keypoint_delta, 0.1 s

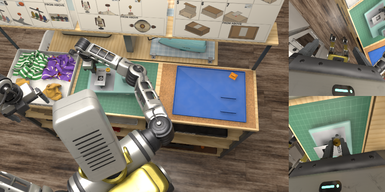R -349 1130 674, -1 100 0, 3 0 100, 23. L -469 814 321, 0 100 0, 80 0 60, 110. Base. Camera 1236, -6 91 41, 100 7 0

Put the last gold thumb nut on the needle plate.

R500499500502500485503500515 L500500500 B500500500
